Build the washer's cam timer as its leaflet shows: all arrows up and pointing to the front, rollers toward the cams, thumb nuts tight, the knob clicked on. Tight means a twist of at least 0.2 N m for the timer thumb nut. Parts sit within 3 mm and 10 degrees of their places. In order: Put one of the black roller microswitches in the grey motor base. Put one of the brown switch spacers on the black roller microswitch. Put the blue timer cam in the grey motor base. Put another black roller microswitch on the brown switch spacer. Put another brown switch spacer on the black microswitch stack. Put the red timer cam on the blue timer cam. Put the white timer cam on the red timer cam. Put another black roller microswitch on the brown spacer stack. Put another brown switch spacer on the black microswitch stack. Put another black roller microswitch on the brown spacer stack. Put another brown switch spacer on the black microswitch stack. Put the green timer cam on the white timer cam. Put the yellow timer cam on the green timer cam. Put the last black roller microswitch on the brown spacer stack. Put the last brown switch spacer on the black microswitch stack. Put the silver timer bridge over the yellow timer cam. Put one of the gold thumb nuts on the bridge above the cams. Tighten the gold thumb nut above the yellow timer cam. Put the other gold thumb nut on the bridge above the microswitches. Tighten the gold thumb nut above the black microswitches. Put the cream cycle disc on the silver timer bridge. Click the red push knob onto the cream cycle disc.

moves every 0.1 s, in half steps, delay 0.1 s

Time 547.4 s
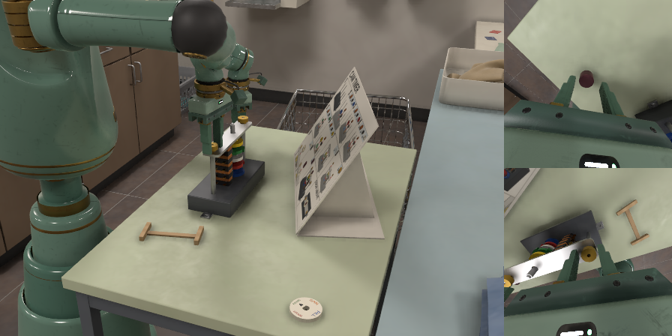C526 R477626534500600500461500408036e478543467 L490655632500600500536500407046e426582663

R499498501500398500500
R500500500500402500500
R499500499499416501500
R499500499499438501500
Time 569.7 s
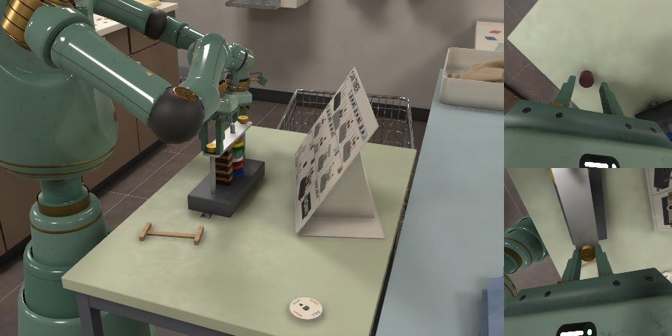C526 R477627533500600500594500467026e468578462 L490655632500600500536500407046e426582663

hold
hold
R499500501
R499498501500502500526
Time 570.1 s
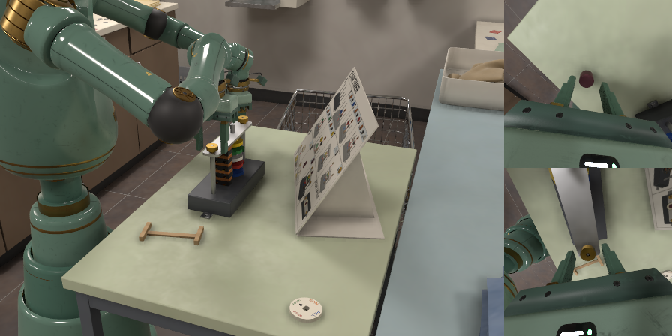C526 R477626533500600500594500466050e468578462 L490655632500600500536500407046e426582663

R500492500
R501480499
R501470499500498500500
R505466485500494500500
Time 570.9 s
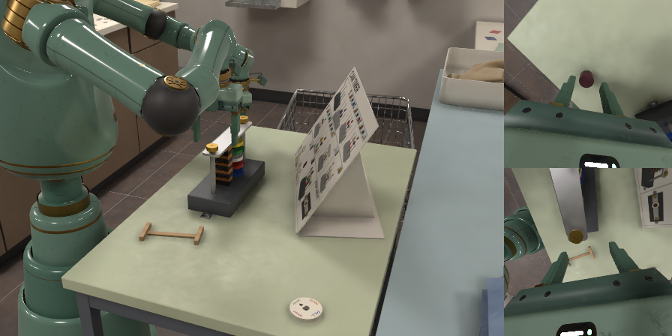C526 R481618524500600500597500476076e467572456 L490655632500600500536500407046e426582663

R531512406500472500500
R531514404499470499500
R529516408499472499500
R534518409500472500500
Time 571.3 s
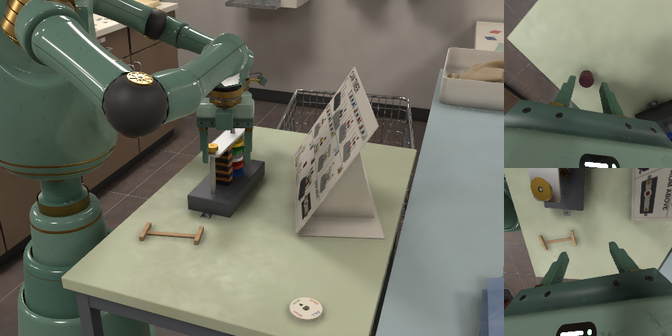C526 R487621504500600500600500497076e457566441 L490655632500600500536500407046e426582663

R538520411500472500500
R542522413499472499500
R543526414499472499500
R543530417499472499500
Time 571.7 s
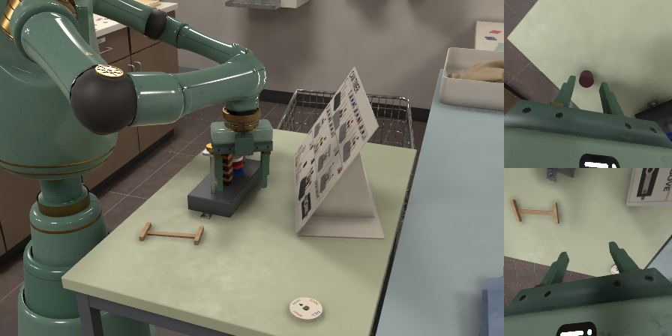C526 R496626485500600500598500519076e448561432 L490655632500600500536500407046e426582663

R547534421499470499500
R550536424500472500500
R553538422500472500500
R554538423499472499500
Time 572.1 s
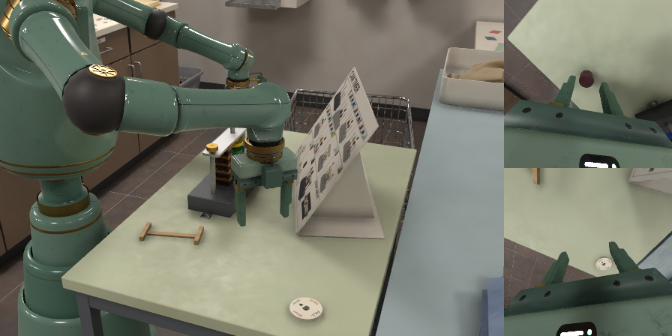C526 R506634468500600500592500539076e446561431 L490655632500600500536500407046e426582663

R556538424499470499500
R554542429499470499500
R548548434499472499500
R538554446499476499500
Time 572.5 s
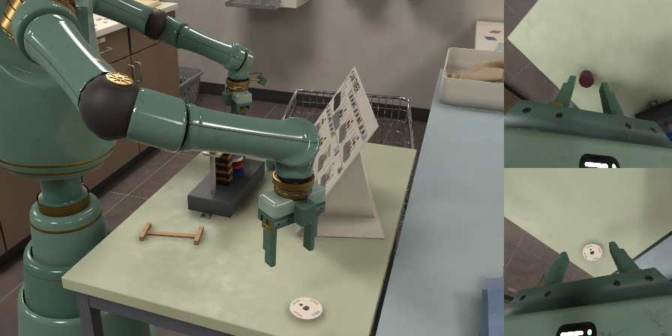C526 R518643451499600500581500558076e450564435 L490655632500600500536500407046e426582663

R526556463499480499500
R518552478499486499500
R515544486499492499500
R509532492
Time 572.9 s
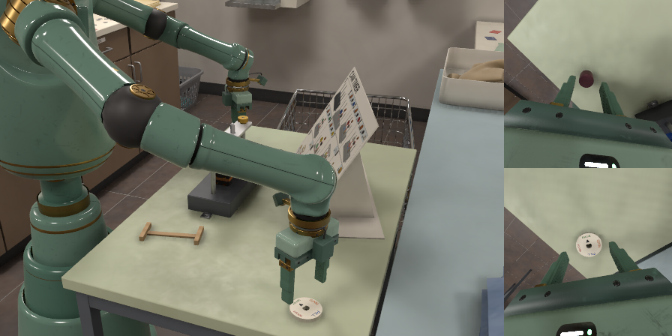C526 R523654443500600500573500569076e456571442 L490655632500600500536500407046e426582663

R503520497
R501510499
hold
hold
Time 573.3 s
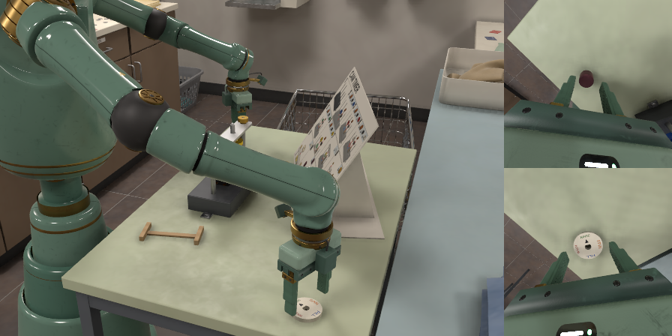C526 R524658442500600500572500569076e458574445 L490655632500600500536500407046e426582663

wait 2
R499502501
R499506501
R497508503
R497510503
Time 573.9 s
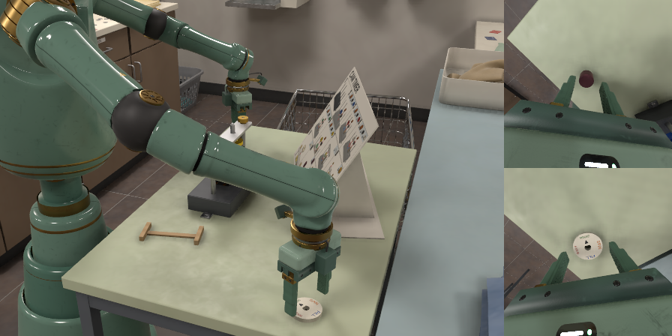C526 R524659442500600500572500569076e458574445 L490655632500600500536500407046e426582663

R499510501
R500510500
R499510501
R499510501
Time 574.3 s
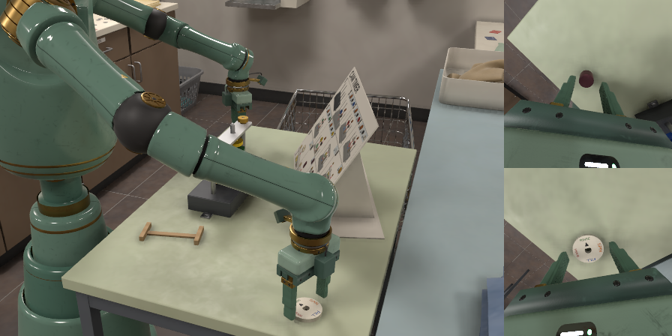C526 R524661443500600500572500569076e458575446 L490655632500600500536500407046e426582663

R500508500
R499506499
R497504500
R499502501
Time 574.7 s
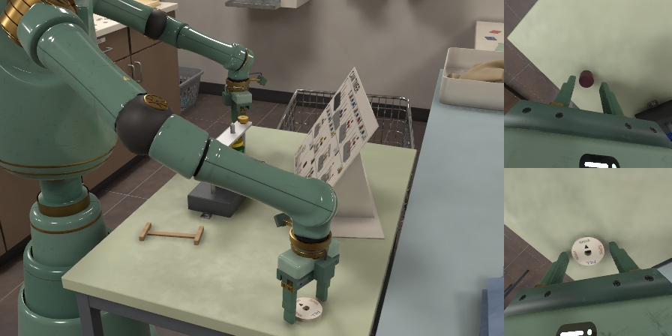C526 R524663443500600500572500569076e459577448 L490655632500600500536500407046e426582663

hold
R500500500
hold
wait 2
R499498501500500500469
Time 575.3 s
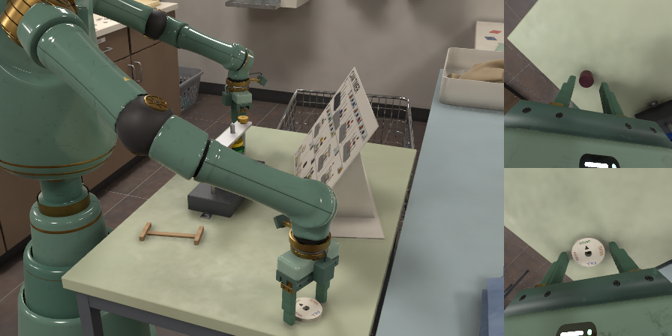C526 R524664443500600500572500569076e459577448 L490655632500600500536500407046e426582663

hold
R499500499
hold
hold
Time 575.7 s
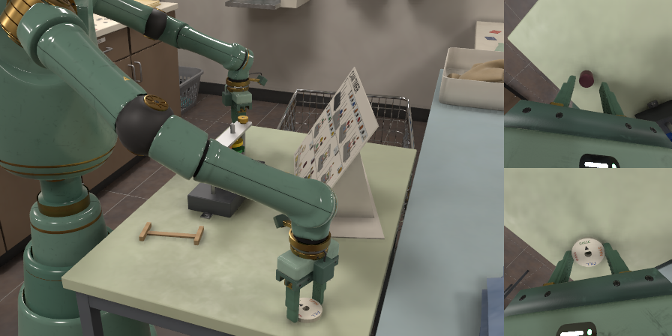C526 R524663443500600500573500569057e459577448 L490655632500600500536500407046e426582663

hold
R500496500
R499488501
R499476501
R496468501
R494456505500498500500
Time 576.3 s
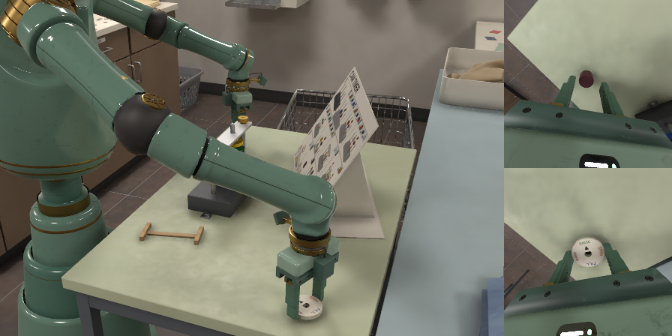C526 R524661443500600500572500569057e458575446 L490655632500600500536500407046e426582663

R493448510
R486440523500496500500
R480436537501494501500
R472436553501492501500
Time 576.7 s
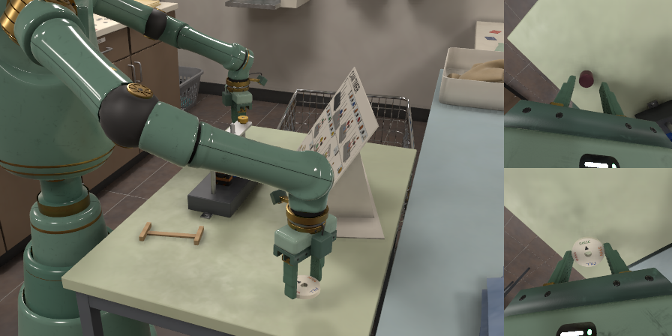C526 R522650446501600499571500570057e454569439 L490655632500600500536500407046e426582663

R465440565501490501500
R461446576501490501500
R460450580501490501500
R461450582501490501500
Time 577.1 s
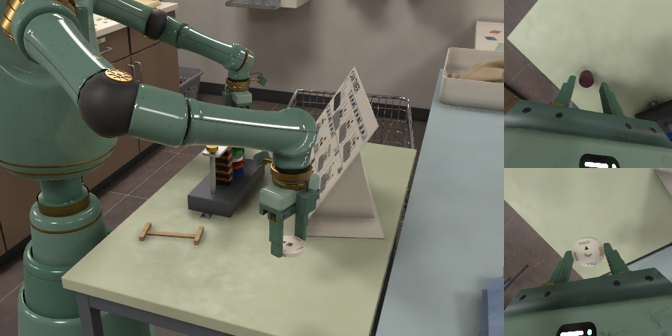C526 R515638459501600499566500575057e450563434 L490655632500600500536500407046e426582663

R463450583501490501500
R461450582501492501500
R460450583501492501500
R461452585501490501500e521490514
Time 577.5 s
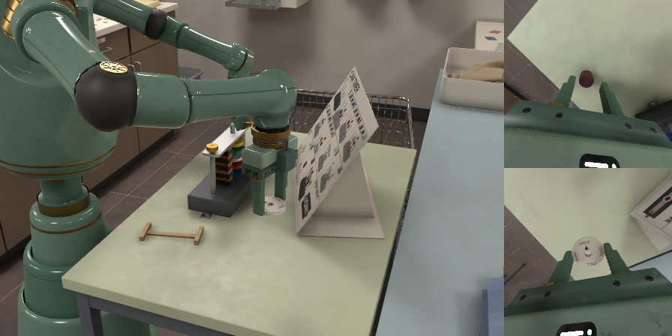C526 R507627476501600499561500579057e450560433 L490655632500600500536500407046e426582663

R462456589501490501500e530492521
R468466595500490500500
R473474604500490500500
R479482604501490501500
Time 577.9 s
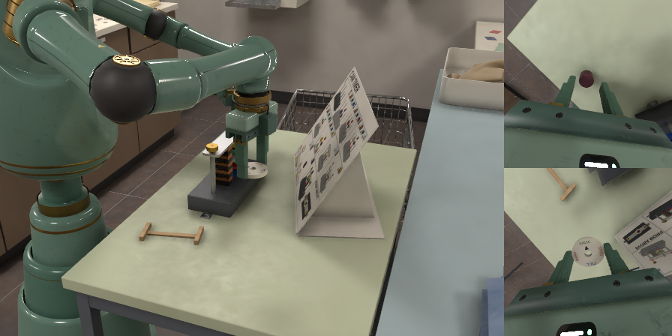C526 R499618495501600500555500583057e456559437 L489655632500600500536500407046e426582664

R480488602501490501500
R480492602500490500500
R482494601500490500500
R480494600501492501500
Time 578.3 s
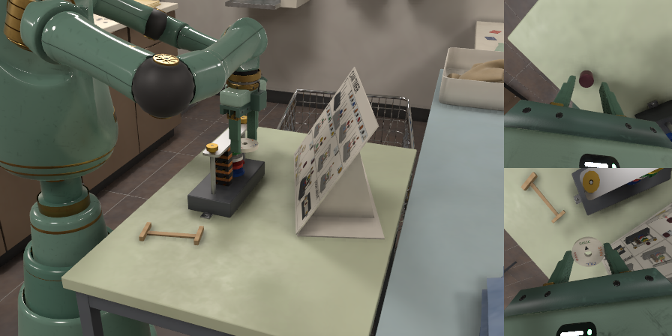C526 R495615518500600499549500587057e467562451 L490655632500600500536500407046e426582664

R482492598503492500500
R483492597501490499500
R485492596500490500500
R486494589500492500500
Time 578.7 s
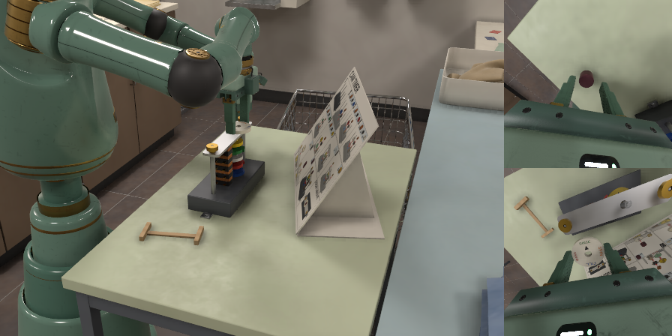C526 R491614539500600500543500590057e477564469 L490655632500600500536500407046e426582664

R485498579501492499500
R486504565501494499500
R488510552
R491520535
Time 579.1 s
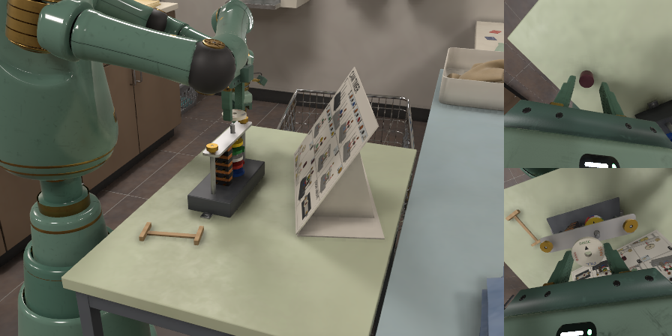C526 R488614557500600499538501593057e481564485 L490655633500600500536500407046e426582664

R496526520
R498522507
R499514499
R499506499
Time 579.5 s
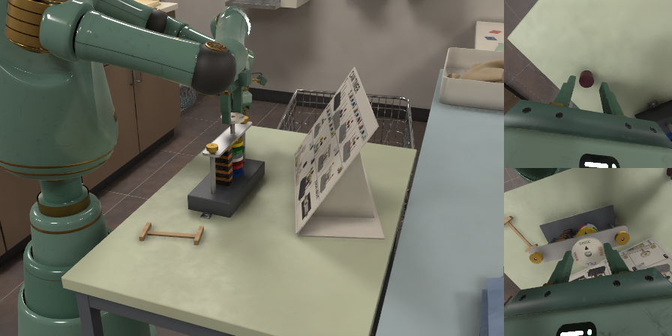C526 R487618562500600500538500593057e481567490 L490655632500600500536500407046e426582664

hold
hold
hold
R499500499500498500500
R499500499500496500500
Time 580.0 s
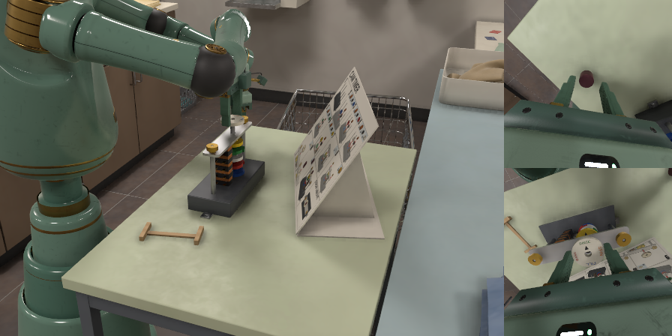C526 R487619562500600500538500593057e480567490 L490655632500600500536500407046e426582664

R500502500500496500500
R500504500
hold
R499502499
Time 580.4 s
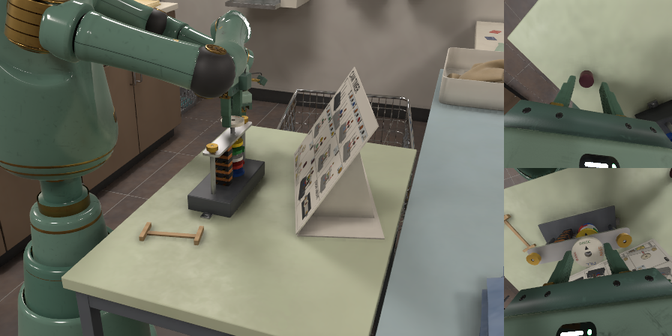C526 R487620562500600500535500593057e480568490 L490655632500600500536500407046e426582664

R500502500
R500504500
hold
R499502501
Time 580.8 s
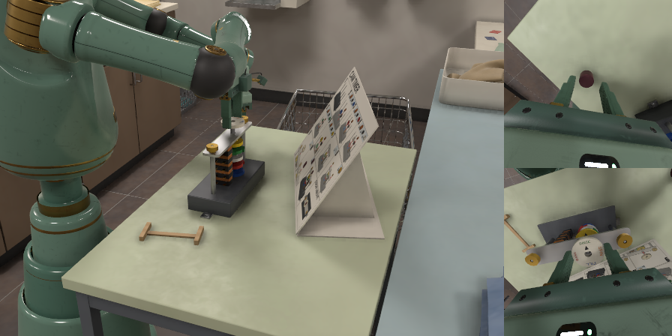C526 R487621562500600500535500593057e480568490 L490655632500600500536500407046e426582664

R500504500
R500504500
R500504500
R500504500
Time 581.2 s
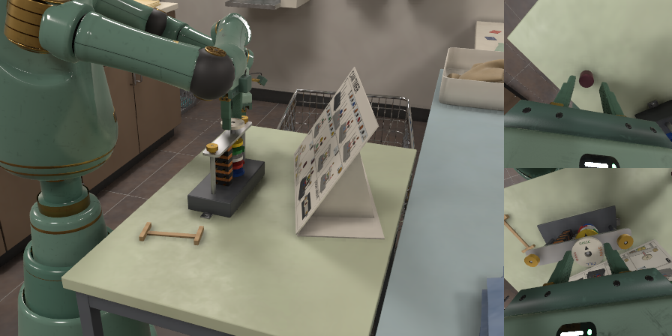C526 R487622562500600500536500593057e480568490 L490655632500600500536500407046e426582664

R500506500
R500508500
R500508500
R500508500
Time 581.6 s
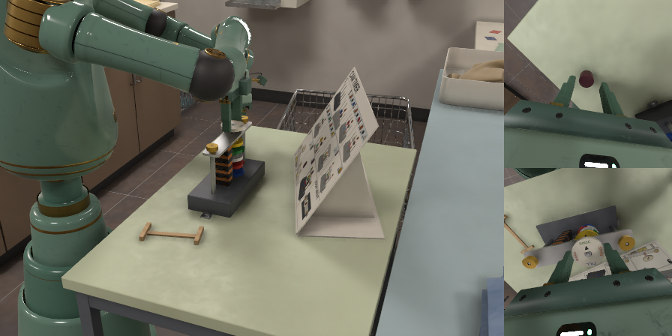C526 R487623562500600500536500593057e480569490 L490655632500600500536500407046e426582664

R500508500
R500506500
R500506500
hold
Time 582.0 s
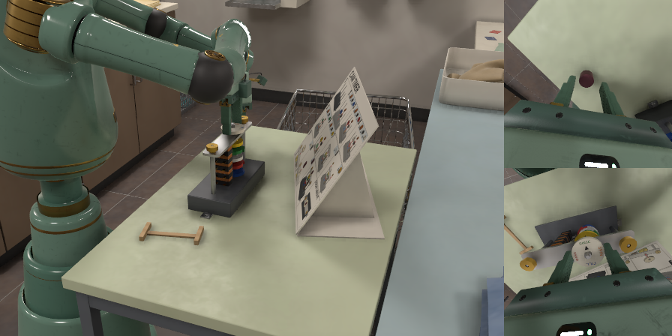C526 R487625562500600500536500593057e480570490 L490655632500600500536500407046e426582664

R500504500
hold
R500502500
hold
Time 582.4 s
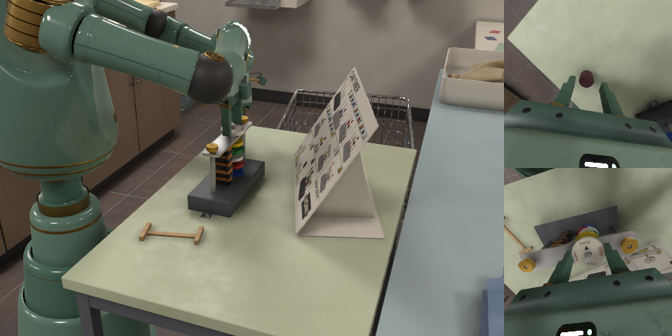C526 R487626562500600500536500593057e479571490 L490655632500600500536500407046e426582664

hold
R500500500
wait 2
R500502500
hold
R500502500
R500502500
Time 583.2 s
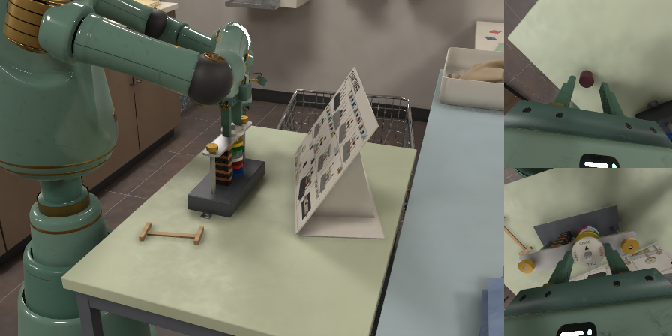C526 R487626562500600500536500593057e479571490 L490655632500600500536500407046e426582664

hold
R500502500
hold
R500504500
hold
R500500500
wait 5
R500500500500500500515
hold
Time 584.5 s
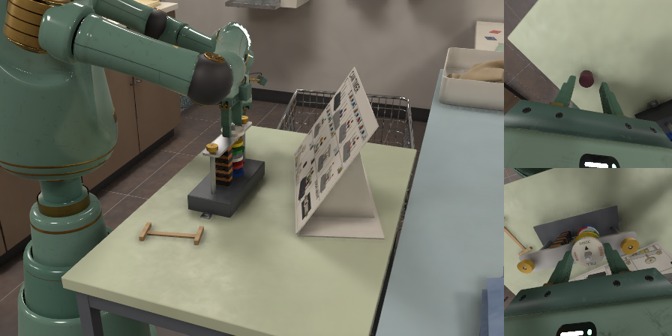C526 R487626562500600500536500593059e479571490 L490655632500600500536500407046e426582664

hold
hold
R499496499
R499490499
R500480500
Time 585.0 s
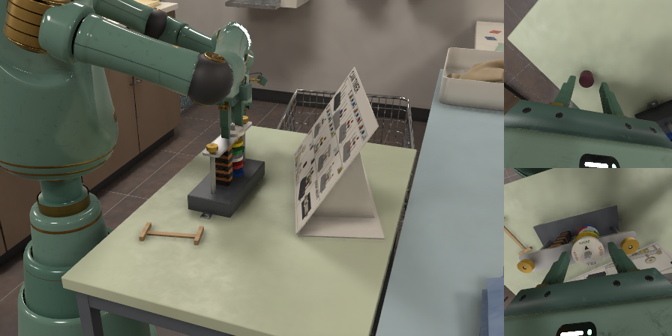C526 R488626562500600500536500593072e479571490 L490655632500600500536500407046e426582664

R499466499
R499456490
R500450470
R499454446
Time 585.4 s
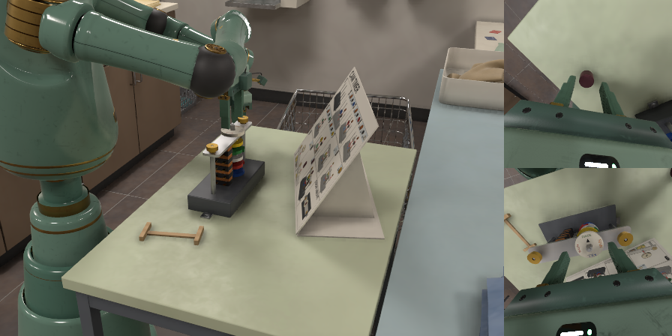C526 R488619560500600500536500593072e480567489 L490655633500600500536500407046e426582664

R500474424
R500492411
R498496404
R497496402
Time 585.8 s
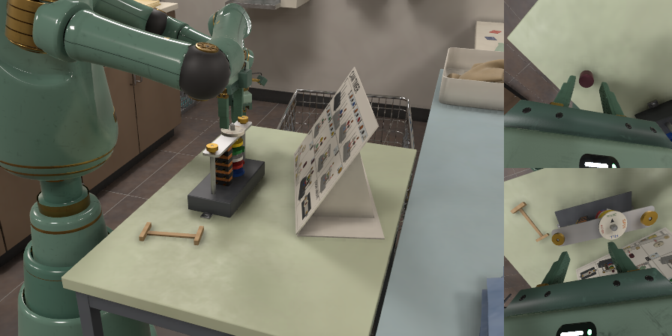C526 R488614543500600500536500593072e479563474 L490655632500600500536500407046e426582664

R497496402
R497498402
R494500402
R493500403
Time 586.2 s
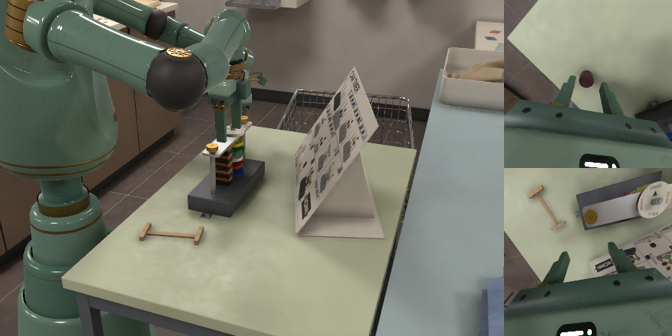C526 R487613522500600500536500593072e470561454 L490655632500600500536500407046e426582664

R495500406
R497502405
R497506405
R495508409
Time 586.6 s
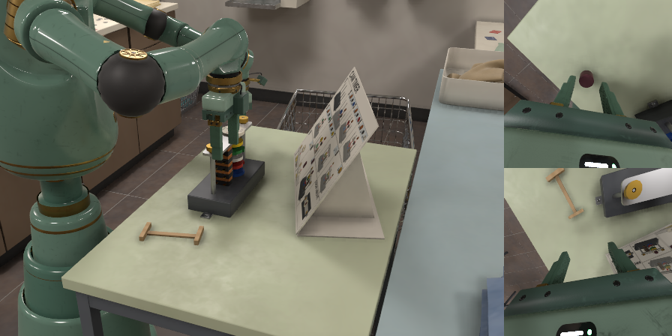C526 R486613502500600500535500593072e457557438 L490655632500600500536500407046e426582664

R492510415
R490510425
R494508437
R498506453
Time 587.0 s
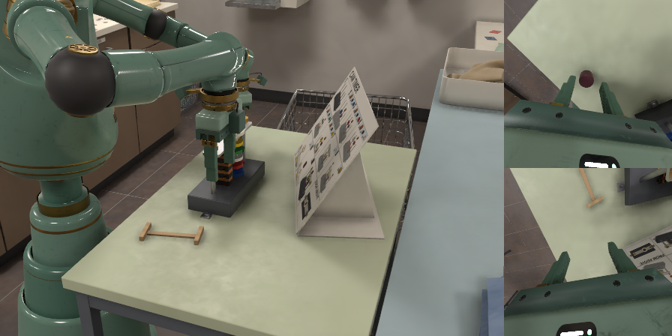C526 R485616484500600500535500594072e443553427 L490655632500600500536500407046e426582664

R497504470
R498500483
R499498493
hold
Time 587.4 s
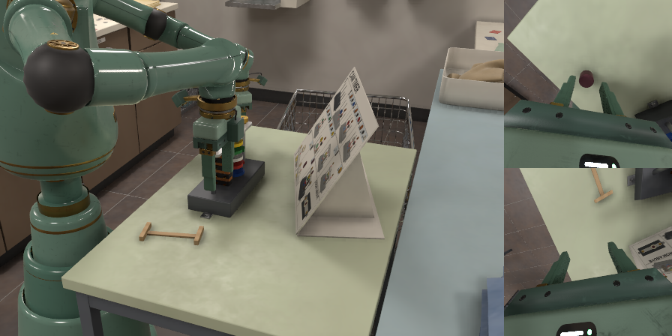C526 R484616478500600500535500594072e437551424 L490655632500600500536500407046e426582664

hold
L500500500
L499504501
L496508501
L496510501
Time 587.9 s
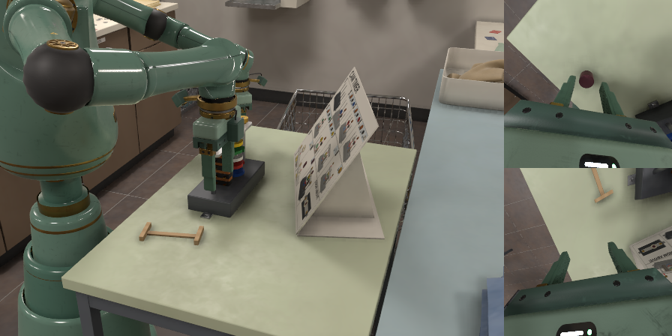C526 R484616478500600500536500593072e437551424 L489656633500600500536500407046e426582663

L496510501
L497510500
L499510501
L499510501
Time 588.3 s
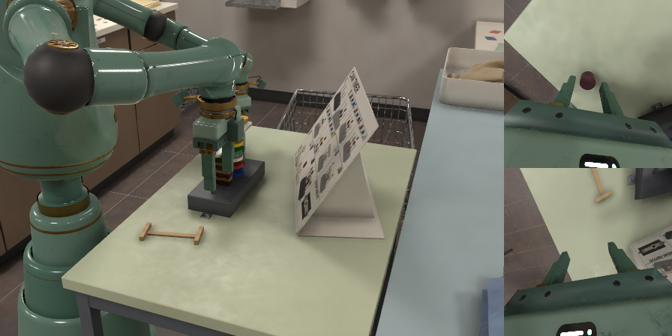C526 R484616478500600500536500593072e437551424 L489658633500600500536500407046e426583663

L500510500
L500510500
L500510500
L500506500
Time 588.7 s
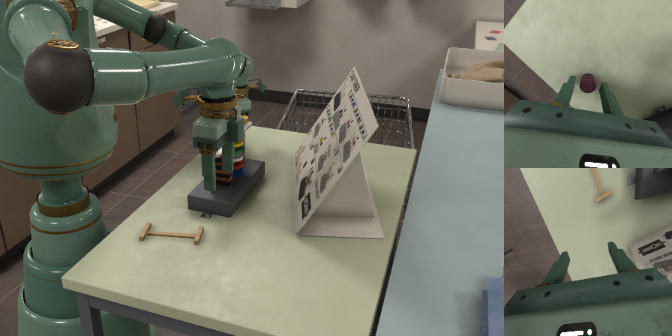C526 R484616478500600500536500593072e437551424 L489661633500600500536500407046e426584662

L500502500
L499502499
hold
L499500501
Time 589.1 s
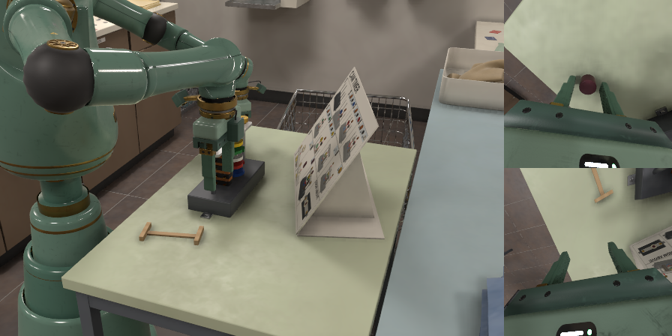C526 R484616478500600500536500593072e437551424 L489662633500600500536500407046e426585662

hold
hold
hold
L500500500500500500464
hold
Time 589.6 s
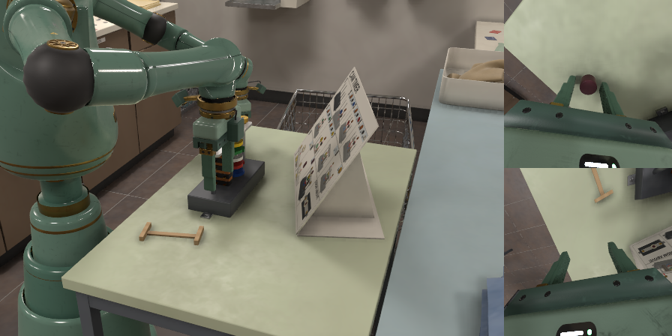C526 R484616478500600500536500593072e437551424 L489662633500600500536500407046e426585662

hold
hold
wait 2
L500492500
L500484500
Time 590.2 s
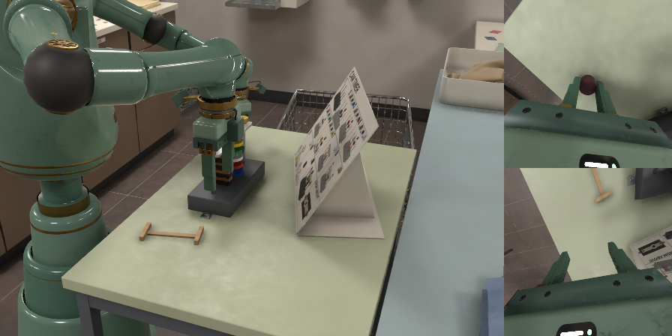C526 R484616478500600500536500593072e437551424 L489662633500600500536500407029e426585662

L500472500500502500500
L499458499500504500500
L497444494500508500500
L498432486500514500500
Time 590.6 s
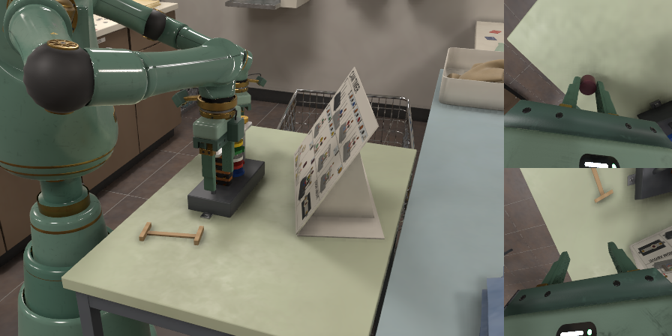C526 R484616478500600500536500593072e437551424 L489654633500600500534500406029e426582664

L498424472501518501500
L499418457500520503500
L499420446499522501500
L498424442499522501500
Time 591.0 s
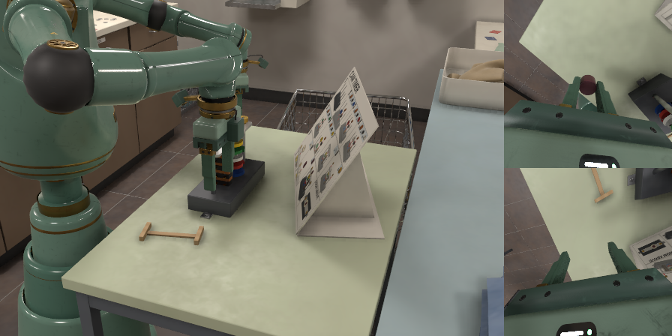C526 R484616478500600500536500593072e437551424 L489638626500600500521500402029e428576666

L497428438501522501500
L497432435501522501500
L496436428499522501500
L496442422499522501500
